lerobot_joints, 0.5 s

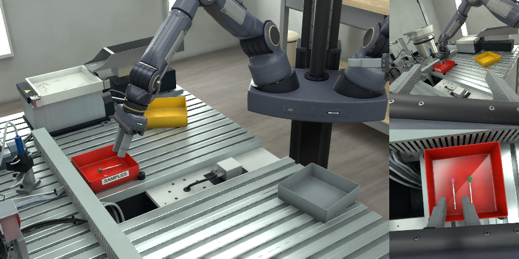R joints 21 42 -13 75 151 -31 36, 573 -537 79, 31 -32 -90, -72 -69 0, 26. L joints 9 26 1 100 64 84 33, 449 75 327, -4 -100 -7, -94 6 -34, 110. Torso joints 505. Camera 1655 -39 775, -85 -22 -48, -23 97 -4
{"right_j1.pos": 20.5, "right_j2.pos": 42.1, "right_j3.pos": -13.3, "right_j4.pos": 75.1, "right_j5.pos": 150.6, "right_j6.pos": -30.5, "right_j7.pos": 36.2, "right_grip.pos": 23, "left_j1.pos": 9.4, "left_j2.pos": 26.5, "left_j3.pos": 0.8, "left_j4.pos": 100.3, "left_j5.pos": 63.9, "left_j6.pos": 84.0, "left_j7.pos": 33.0, "left_grip.pos": 100, "t1.pos": 505.3}

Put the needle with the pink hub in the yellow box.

{"right_j1.pos": 24.1, "right_j2.pos": 45.4, "right_j3.pos": -8.7, "right_j4.pos": 72.4, "right_j5.pos": 145.5, "right_j6.pos": -30.2, "right_j7.pos": 39.1, "right_grip.pos": 23, "left_j1.pos": 9.4, "left_j2.pos": 26.6, "left_j3.pos": 0.8, "left_j4.pos": 100.3, "left_j5.pos": 63.9, "left_j6.pos": 84.0, "left_j7.pos": 33.0, "left_grip.pos": 100, "t1.pos": 505.4}
